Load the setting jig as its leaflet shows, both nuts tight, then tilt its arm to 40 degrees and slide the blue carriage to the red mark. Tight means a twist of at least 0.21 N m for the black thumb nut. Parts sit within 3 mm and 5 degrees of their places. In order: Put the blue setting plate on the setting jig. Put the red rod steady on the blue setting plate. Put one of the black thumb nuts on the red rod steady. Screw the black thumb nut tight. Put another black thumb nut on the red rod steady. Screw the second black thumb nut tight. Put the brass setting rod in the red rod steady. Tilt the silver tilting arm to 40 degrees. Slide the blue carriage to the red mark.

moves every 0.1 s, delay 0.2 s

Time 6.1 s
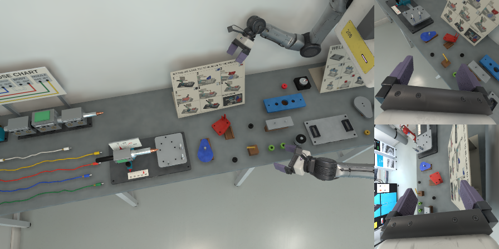C565 R557766466448568448471542586094e657765486 L600777339431556546558506581094e713746317

hold
B501500502
B502500507
B504500514
B506500521
B508500528
B510499534
B512499541
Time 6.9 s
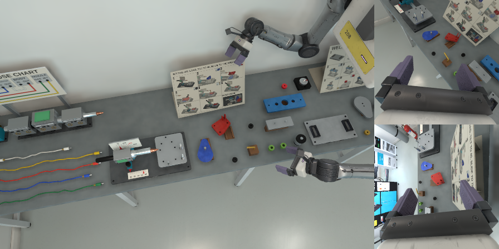C565 R553766460450568446467543584094e651765484 L602777335429556542554506584094e717746319

B515499547
B517498554
B520497559
B522496564
B523494568
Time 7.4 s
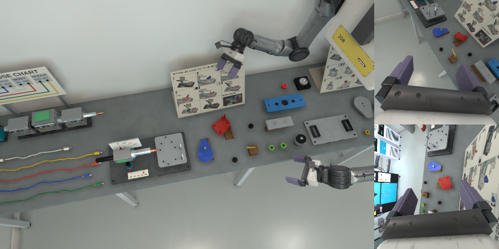C565 R542766438460568439453542577094e633765476 L610777322423556530540506592094e727746326

B525492573
B527491577
B528489580
B529486583
B529483585
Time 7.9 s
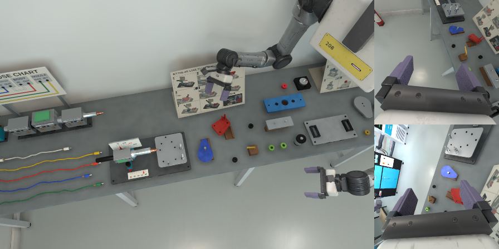C565 R529766401477568430435542563094e606765462 L625777307418556509515506599094e736746342

B529481587
B529479587
B528477588
B526475589
B524474588
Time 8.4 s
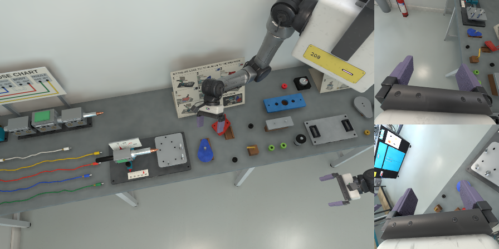C565 R523766359500568427419543540094e577765441 L643777299419556483484506599094e739746367

B522474587
B520473585
B517473582
B514473579
B511474575
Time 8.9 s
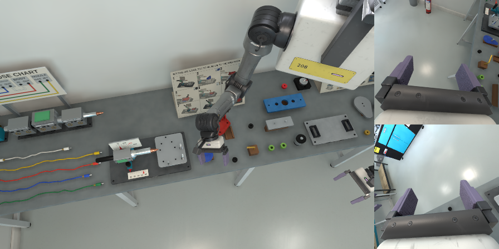C565 R529766322523568430410543512094e555765417 L662777303428556459454506589094e731746397

B510476572
B508477568
B506479563
B504481557
B503483551
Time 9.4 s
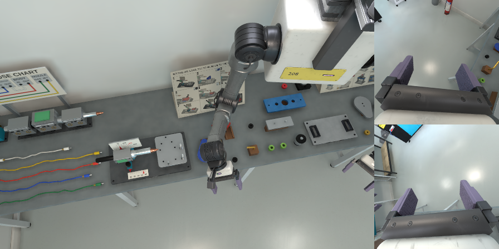C565 R540766300539568438410543491094e544765402 L674777313440556443434506575094e721746419

B502486545
B501488540
B501490533
B501492526
B500494519
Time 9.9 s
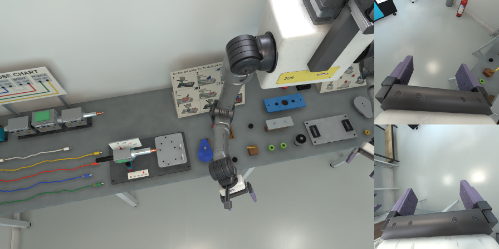C565 R553766288549568446413542475094e538765388 L682777325451556433422506562094e709746437

B499496512
hold
hold
hold
hold
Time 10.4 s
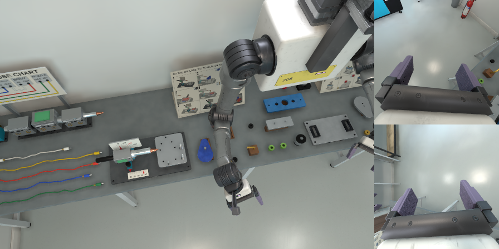C565 R558766285552568449415542469094e537765384 L684777329455556430418505557094e704746443

hold
hold
R498504507500500500460
R495510517500501500460
R490518530499503501460
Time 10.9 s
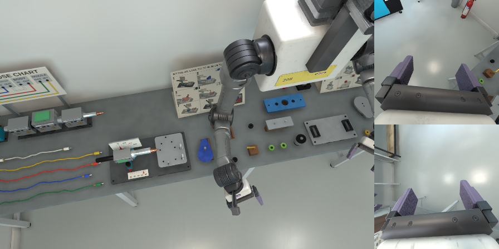C565 R558766285552568449415543469094e537765384 L684777329455556430418506557094e704746443

R486524539497505503460
R484528545496506504460e508491563
R484529546496507504463
R484529545495509505500
R483529545495510506500
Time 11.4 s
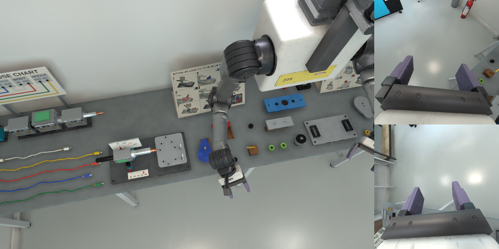C565 R550779305544568441411537475055e539762412 L684777329455556430418506557094e705746443

R483529545495510506500
R483529545495511506500
R483530545495511507500e503470547
R483531545496511507500e498470542
R482531545496511508500e500472535
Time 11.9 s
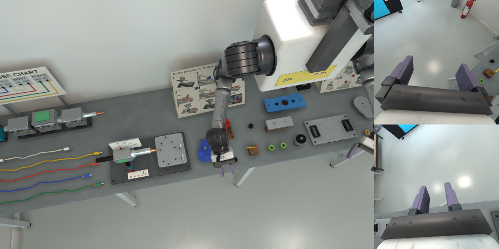C565 R542792326527566430404526488036e545752436 L684777329455556430418505557094e705746443

R484531544496511507500
R484532544496511507500
R483532544497510507500
R483533544497510508500
R484534543498509507500
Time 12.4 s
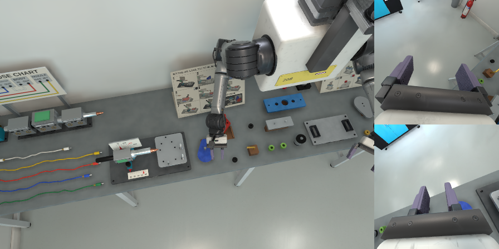C565 R533809349504562422401513506036e544738453 L684777329455556430418506557094e704746443

R485536541498509506500
R485537538498508506500
R488536532499506505500
R491532524
R495523513500501501500
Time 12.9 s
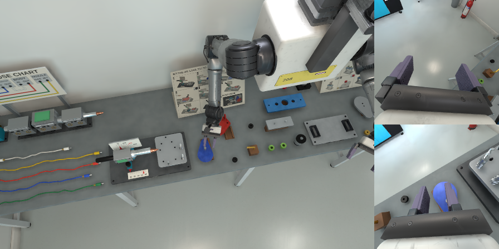C565 R525829372484558420402502521036e530735455 L684777329455556430418506557094e704746443

R497515506
R500508502
R500504501
hold
hold
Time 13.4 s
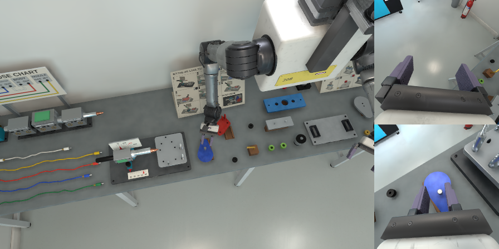C565 R523836376482558420402501522036e527738451 L684777329455556430418506557094e704746443

hold
R500503499
R498507497500501500500
R497513493
R496518491
R496518491
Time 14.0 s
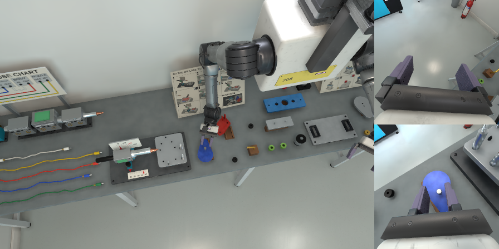C565 R523839375482558421403501523036e526740449 L684777329455556430418506557094e704746443

R497516492
R498511495
R499507497
hold
hold
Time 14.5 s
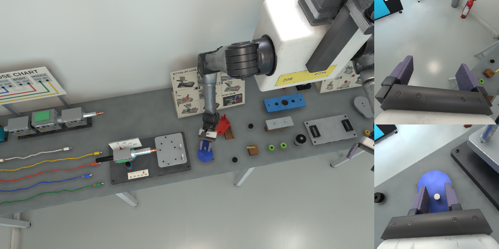C565 R522846372482558420403501523036e525745442 L684777329455556430418506557094e704746443

hold
R500500500500500500464
hold
hold
hold
hold
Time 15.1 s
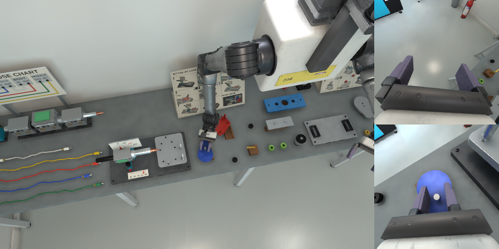C565 R521847372482558421403501523029e525745441 L684777329455556430418506557094e704746443

hold
hold
hold
R500498500
R500496500
R500491500
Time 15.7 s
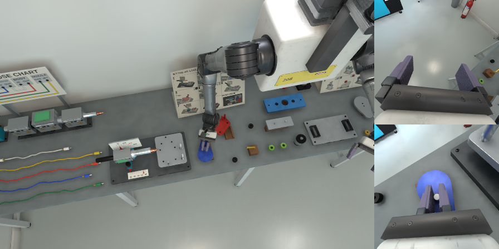C565 R521847372482558421403501523013e525745441 L684777329455556430418506557094e704746443

R500484500
R500476500
R499468501e510481525
R493461500
R483455500499498500500
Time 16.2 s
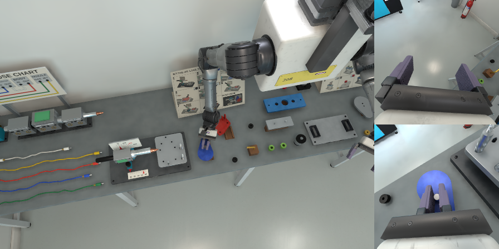C565 R521839371482558421403501523013e526742447 L684777329455556430418506557094e704746443

R470455499499496500500
R460461499499495501500
R454470498499495501500
R450477497499495500500
R447483497500495500500
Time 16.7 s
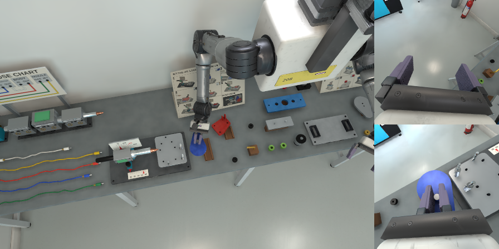C565 R506817371487558420401500517013e514725458 L684777329455556430418506557094e705747443

R445489498500495501500e441477479
R447500498499496501500
R451513498
R461524497500498500500
R476532498
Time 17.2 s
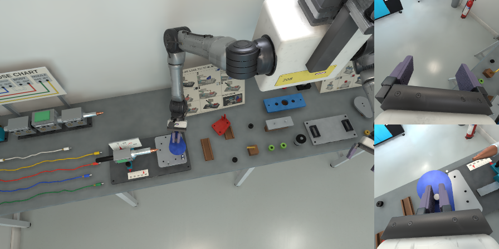C565 R478814370493557418400500509013e485715445 L684777329455556430418505557094e704746443

R488533499
R494529499
R496520499
R496513500
R499507501
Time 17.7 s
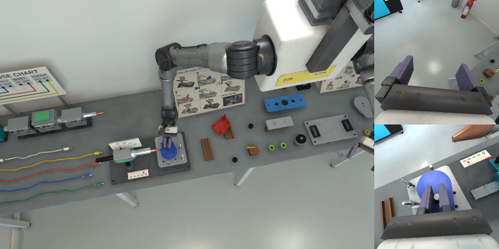C565 R471829369494557418400500508013e481725432 L684777329455556430418506557094e704746443

R499503500
R500501500
hold
hold
R500501500
R500502500
